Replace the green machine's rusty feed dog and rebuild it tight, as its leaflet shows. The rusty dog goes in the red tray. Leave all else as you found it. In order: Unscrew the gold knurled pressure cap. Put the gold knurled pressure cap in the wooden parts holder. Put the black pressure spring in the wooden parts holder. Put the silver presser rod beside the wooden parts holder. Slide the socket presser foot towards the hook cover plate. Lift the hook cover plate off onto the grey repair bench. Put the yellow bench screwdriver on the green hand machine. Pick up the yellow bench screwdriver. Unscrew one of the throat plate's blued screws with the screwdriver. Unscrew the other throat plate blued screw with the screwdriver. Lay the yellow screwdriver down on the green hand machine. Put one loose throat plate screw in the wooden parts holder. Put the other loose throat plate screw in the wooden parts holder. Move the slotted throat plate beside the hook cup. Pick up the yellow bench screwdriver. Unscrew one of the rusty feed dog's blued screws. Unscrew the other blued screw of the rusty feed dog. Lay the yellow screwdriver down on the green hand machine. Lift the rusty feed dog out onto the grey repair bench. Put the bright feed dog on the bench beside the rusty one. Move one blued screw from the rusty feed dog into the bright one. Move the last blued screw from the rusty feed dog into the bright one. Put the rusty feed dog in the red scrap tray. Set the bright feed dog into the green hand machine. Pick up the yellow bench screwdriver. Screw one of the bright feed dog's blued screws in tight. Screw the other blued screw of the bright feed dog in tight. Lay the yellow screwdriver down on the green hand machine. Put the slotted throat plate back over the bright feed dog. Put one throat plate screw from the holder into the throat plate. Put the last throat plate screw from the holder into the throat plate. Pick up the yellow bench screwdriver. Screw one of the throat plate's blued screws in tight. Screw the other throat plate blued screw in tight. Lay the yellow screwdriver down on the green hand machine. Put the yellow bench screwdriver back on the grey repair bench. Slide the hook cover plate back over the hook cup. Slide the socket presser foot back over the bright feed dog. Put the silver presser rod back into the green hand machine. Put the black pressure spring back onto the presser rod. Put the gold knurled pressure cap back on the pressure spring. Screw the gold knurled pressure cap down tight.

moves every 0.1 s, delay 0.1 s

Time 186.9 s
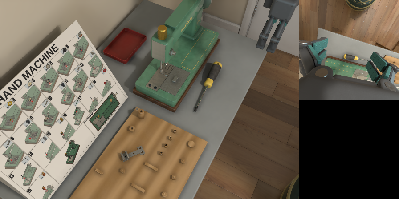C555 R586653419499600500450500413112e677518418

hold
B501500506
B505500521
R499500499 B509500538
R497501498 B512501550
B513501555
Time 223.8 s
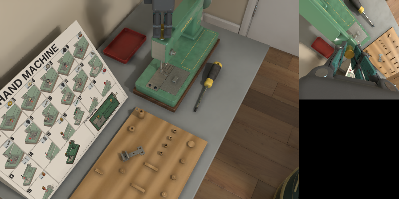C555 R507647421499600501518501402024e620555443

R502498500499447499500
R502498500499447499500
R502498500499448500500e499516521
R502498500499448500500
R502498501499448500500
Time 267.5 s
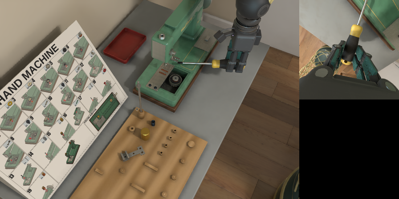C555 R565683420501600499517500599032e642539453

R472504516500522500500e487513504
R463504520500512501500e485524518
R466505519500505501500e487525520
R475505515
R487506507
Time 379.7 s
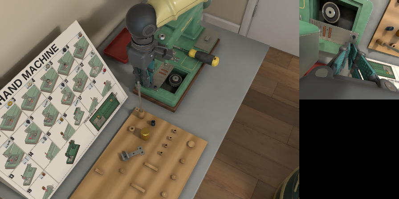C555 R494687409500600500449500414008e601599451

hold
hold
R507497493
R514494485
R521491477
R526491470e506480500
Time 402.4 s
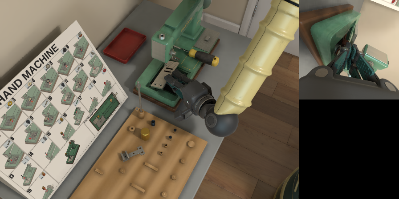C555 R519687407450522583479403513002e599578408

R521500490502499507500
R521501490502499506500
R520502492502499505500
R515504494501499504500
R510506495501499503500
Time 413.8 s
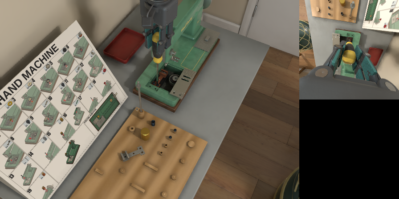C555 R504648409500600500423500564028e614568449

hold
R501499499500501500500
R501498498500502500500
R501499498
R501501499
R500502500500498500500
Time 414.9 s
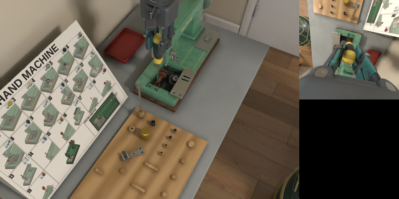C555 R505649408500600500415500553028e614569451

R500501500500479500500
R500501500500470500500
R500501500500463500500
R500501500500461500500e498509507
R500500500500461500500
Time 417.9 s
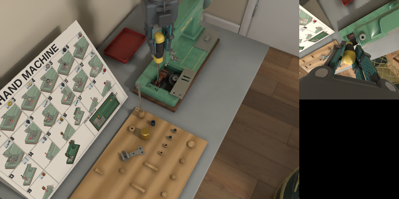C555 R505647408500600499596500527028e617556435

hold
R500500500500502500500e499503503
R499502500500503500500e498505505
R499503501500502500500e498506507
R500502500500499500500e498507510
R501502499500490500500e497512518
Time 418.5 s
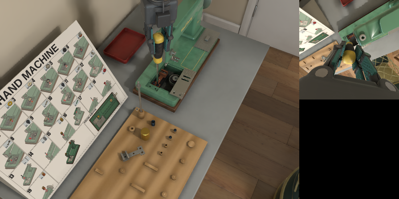C555 R504648408500600500597500524028e616558438

R501502499500480500500
R501502500499465500500
R501502500499451500500
R501502500500446500500
R501502500500445499500
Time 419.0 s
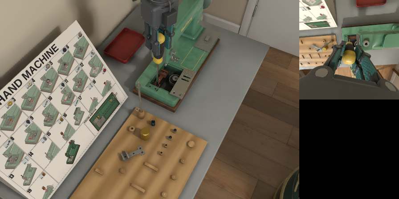C555 R504648408499600500564500576028e615566448

R501502500500446499500
R501502500499447500500
R501502501499447500500
R501502501500447500500
R500502501500448500500
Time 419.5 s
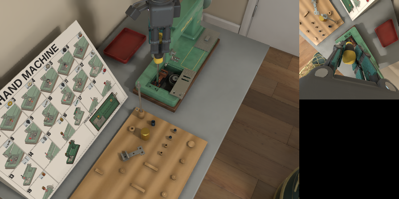C555 R505648408500600500468500595028e614574456

R500502501500447500500
R500502501500447500500e497512507
R500502501500447500500
R500502500500447500500
R500502500500448500500e496519508
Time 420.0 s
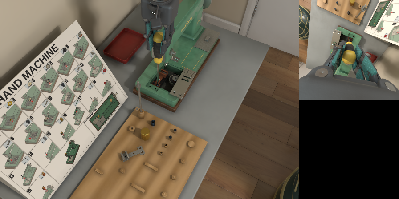C555 R505648409500600500403500524028e612582461

R500501500500449500500e495528512
R500499500500468500500e495524510
R500496500500494500500
R500495499500520500500
R501496498500540500500
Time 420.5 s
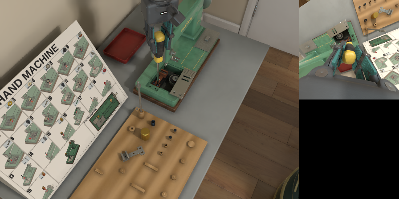C555 R505648409500600500404500474028e611589464

R500498499500548499500
R500499499500549499500
R500499499500549500500
R501498499500548500500
R501499499500547500500e501496498
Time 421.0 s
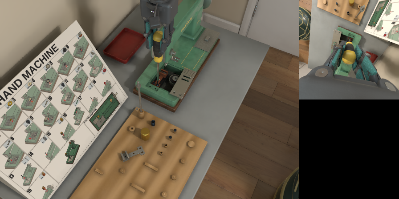C555 R505647408500600500420500560028e612583461

R500500499500548500500
R500500499500550499500
R500498499500551499500
R500499499500551500500
R500500499500551500500
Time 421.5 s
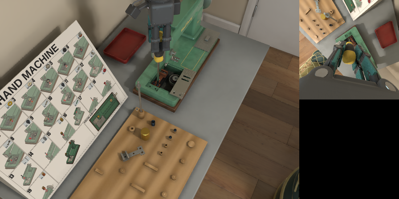C555 R505647408501600500503500600028e613579459

R500499500500552500500
R500499499500553500500
R500499499500551499500
R500500500500542499500
R500500500501533500500
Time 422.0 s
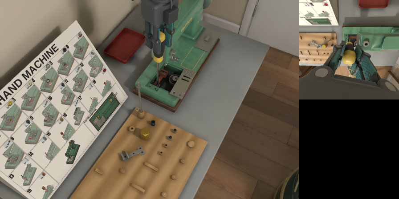C555 R505647408500600499584500554028e614572454

R500499500501521500500
R500499499500512500500
R500500500500505500500
hold
R500499500500500500500
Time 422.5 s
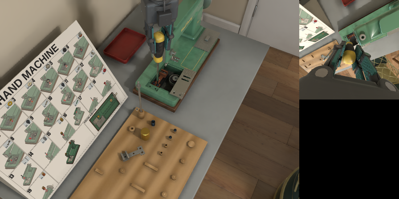C555 R504647408500600500596500527028e614570452

R500499499
hold
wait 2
R501500499
hold
hold
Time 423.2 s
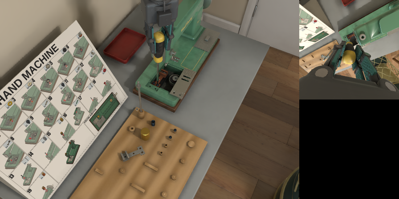C555 R505647408500600500596500527028e614570452

R500499500500497500500
R500500500500478500500
R501500500500458500500
R501500500500450500500
R501500501500448500500
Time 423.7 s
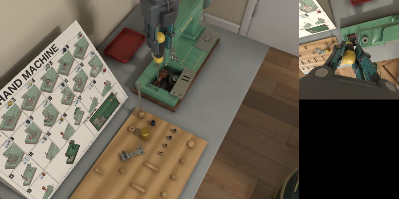C555 R505647408500600500576500565028e614574456

R501500500499448500500
R501500500499448500500
R500501501500448501500
R500501501500448501500
R501500500500454500500
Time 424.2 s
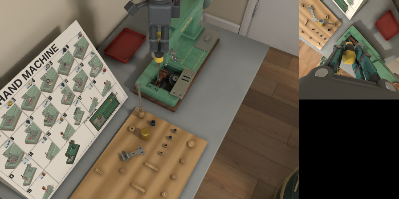C555 R505648408500600500485500599028e612582461

R500500500500463500500
R500500500500473500500
R500500500500484500500
R500500500500492500500
R501501500
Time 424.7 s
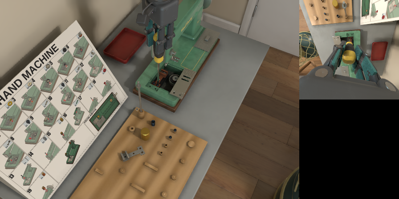C555 R505648408501600500436500577028e612585462

R501502500500494500500
R500502500500485500500
R499502500500473501500
R499502500500461501500
R500502500500456500500
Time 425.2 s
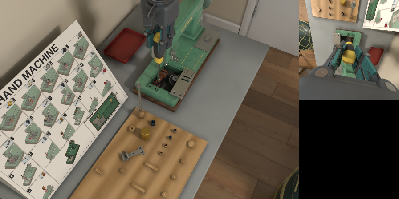C555 R505648408500600500415500552028e611588463

R500502500500454500500
R499502500500454500500
R499502500500454500500
R500500499500469500500
R500497499500491500500
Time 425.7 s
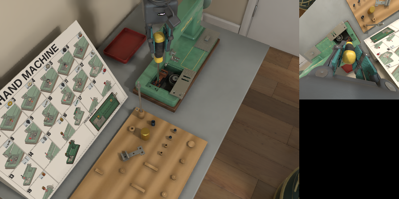C555 R505648409500600501404500471028e610592465

R500495499499516500500
R501495499500537500500
R501497499500547500500
R501499499500549500500
R501499499500550499500
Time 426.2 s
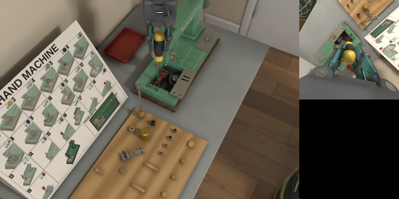C555 R505647408500600500403500523028e611588464

R501499499500550499500
R500500499500550500500
R500499499500550500500
R500499499500550500500
R500500499500551500500
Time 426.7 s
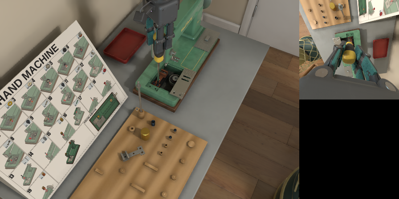C555 R505647408500600500464500593028e612582461

R500499499500551500500
R500499499500551500500e502484491
R500500498500552499500
R500499499500552499500
R500500500500551500500
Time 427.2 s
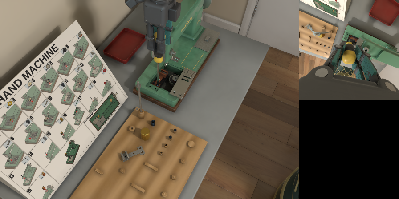C555 R505647407500600499559500581028e613575456

R500499500500543500500
R500499499500532500500
R500499499500521500500
R500499500500512500500
R500499500500505500500
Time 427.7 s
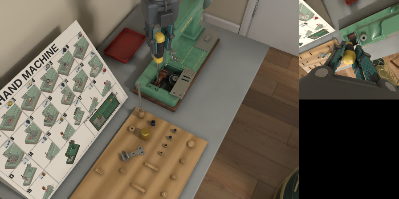C555 R505647407500600499596501529028e614570453

hold
hold
R500501500500510499500
R500503501500518499500
R500503501500513500500
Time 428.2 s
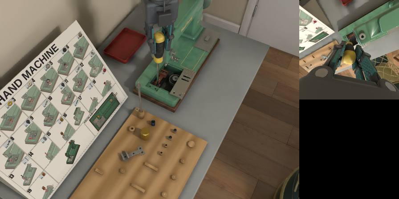C555 R505647408500600499598500521028e614570452

R501502500500503500500
R501501500500491500500
R500502499500479500500
R500502499500465500500
R501501500500454500500
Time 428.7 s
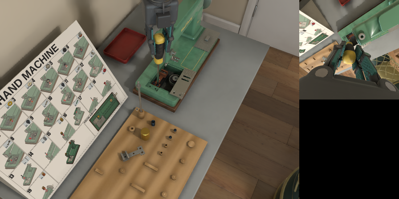C555 R505649408500600500595500532028e614572454

R501500501500448501500
R501500501500447500500
R500500500500447500500
R500500500499448500500
R501500501499448500500
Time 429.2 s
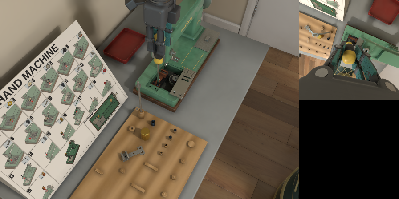C555 R505649408501600501525499597028e612580459

R501500501499448500500
R501500500499449500500
R500500500500449500500
R500500500500450500500
R500500500499450500500
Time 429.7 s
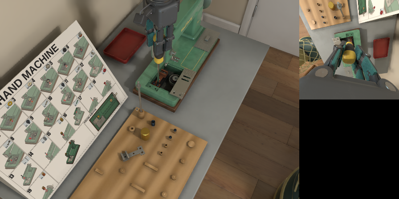C555 R505649408500600501432500573028e611586463

R500500500499450500500
R500500499499450500500
R500500499499450500500
R500500499499450500500
R500498499500466499500
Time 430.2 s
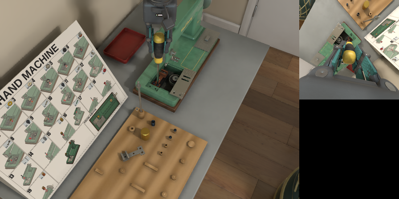C555 R505649408500600501401500486028e611592465

R500495500500490499500
R501494499500516499500
R501495499500537499500
R500497499500548500500
R500499499500550500500
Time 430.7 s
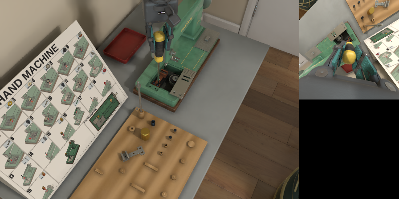C555 R505647408501600500400501504028e611589464

R501499500500550500500
R501499500500550500500
R501500499500550500500
R500500499500550499500
R500499500500551499500
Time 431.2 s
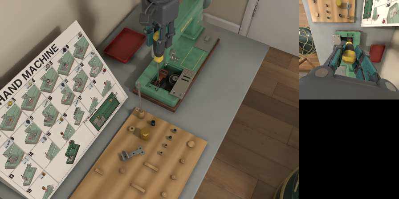C555 R505647408500600500447500585028e612584461

R500499499500550500500e503485492
R501499499500550500500
R501499499500552500500
R500499499501552500500
R500499499500553499500
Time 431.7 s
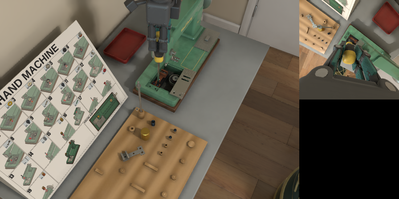C555 R505647408500600499541500591028e614576457

R500499499500551499500
R500499500500543500500
R500500499500533500500
R500499500500521500500
R500499500500512500500
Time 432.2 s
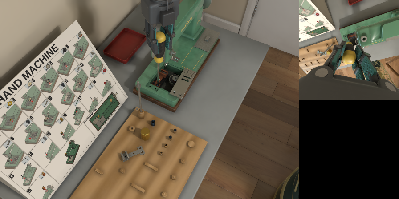C555 R505647408500600499594500534028e615571453

R500500499500505500500
hold
hold
R500499500500501500500
R500501501500502500500
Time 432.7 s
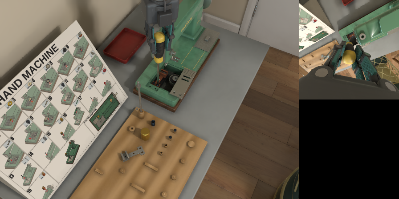C555 R505647408500600499596500527028e615570453

R500502501500503500500
R501503501
R501502500500499500500
R500502500500491500500
R500502500500480500500
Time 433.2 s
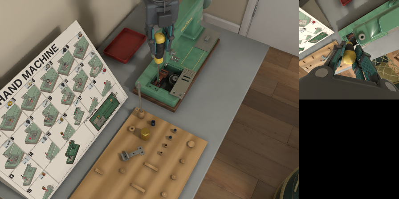C555 R505648408500600499596500527028e614571453

R500501500500466500500
R501500500500454500500
R500500500500448500500
R500500500500448500500
R500500500500448500500
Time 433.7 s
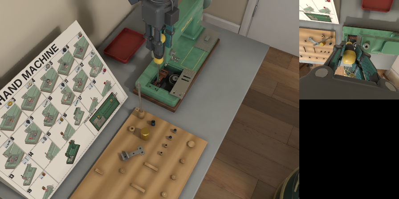C555 R505649408500600500550500587028e613578458

R501500500499447500500
R501500500499448500500
R500500500499448500500e497517509
R500500500500448500500
R500500500499449500500
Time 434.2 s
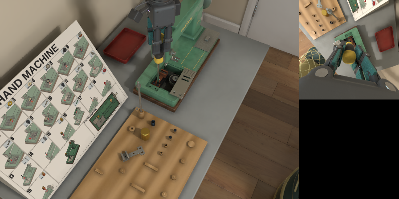C555 R505649408500600501453500588028e611586462

R500500500499450500500
R500500500499450500500
R500500500500450500500
R500500499500450500500
R500500499500450500500
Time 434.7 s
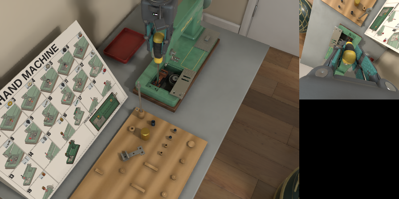C555 R505649408500600501401500511028e610591465

R501499499499460500500
R501496500499483500500
R501494500499508499500
R500494499500531499500
R500497499500546499500
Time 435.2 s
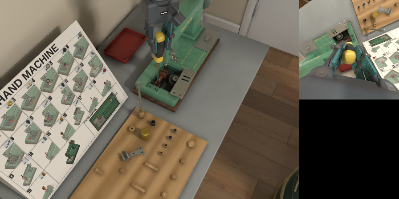C555 R505647408500600500402500480028e610591465

R500498499500550500500
R501499500500550500500
R501499499500550500500
R500500499500550499500
R500500499500550499500
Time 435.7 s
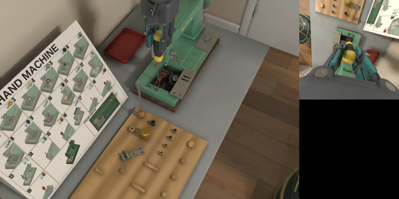C555 R505647408500600500428500569028e611586462

R500499499500550500500
R501498500500550500500
R501499500500550500500
R500500499500551499500
R500500499500550499500
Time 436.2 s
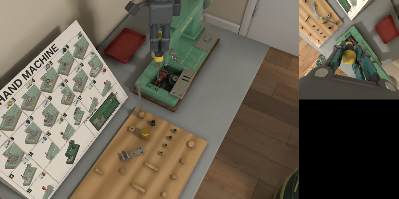C555 R505647408500600500507500600028e613581460

R500500499500551500500
R501498499501551500500
R501499499500546500500
R500499499500537500500
R500500500500526499500
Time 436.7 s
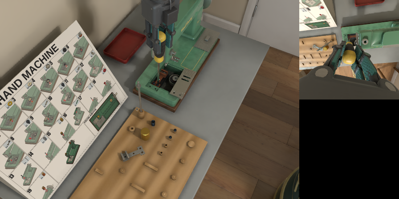C555 R505647408499600500588501547028e614573456

R500499500500516499500
R500499499500507500500
hold
hold
R500501501500502500500
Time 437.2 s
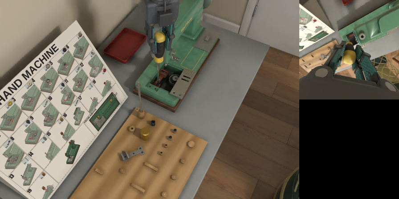C555 R505647408500600500596500527028e614572454

R499502502500504500500
R499503501
R500503500500499500500
R501502500500490500500
R501501500500480500500
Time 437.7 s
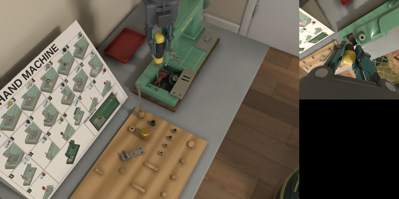C555 R505648408500600500596500527028e614573455

R500501500500465500500
R500501499500453500500
R500501499500449500500
R501501500500448500500
R501500500499448500500
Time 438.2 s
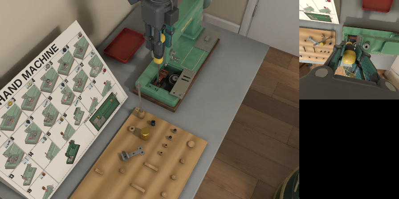C555 R505649408500600500549499587028e613579459

R501500500499448500500
R500500500499448500500e497520510
R500500500500449500500
R500500500499450500500
R500500500499451500500
